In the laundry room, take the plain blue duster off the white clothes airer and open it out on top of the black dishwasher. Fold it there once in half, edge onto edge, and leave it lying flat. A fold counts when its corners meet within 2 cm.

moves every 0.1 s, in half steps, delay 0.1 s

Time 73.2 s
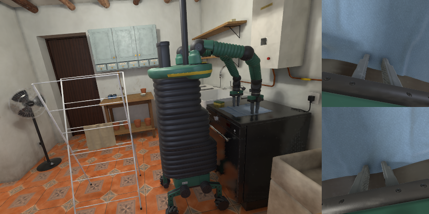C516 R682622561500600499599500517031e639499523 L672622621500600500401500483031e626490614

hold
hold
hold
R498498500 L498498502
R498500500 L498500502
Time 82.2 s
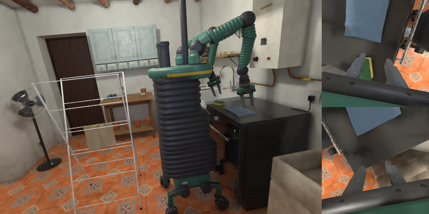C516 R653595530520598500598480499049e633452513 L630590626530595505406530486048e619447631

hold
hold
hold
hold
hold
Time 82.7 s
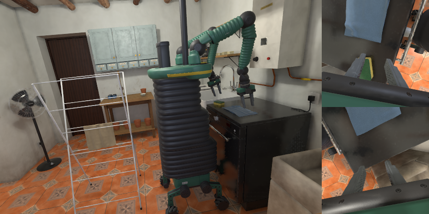C516 R653595530520598500598480499049e633452513 L630590626530595505406530486048e619448631

hold
hold
hold
hold
hold
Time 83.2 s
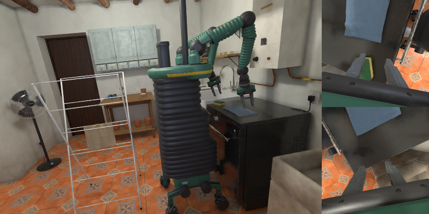C516 R653595530520598500598480499049e633452513 L630590626530595505406530486048e619448631

done
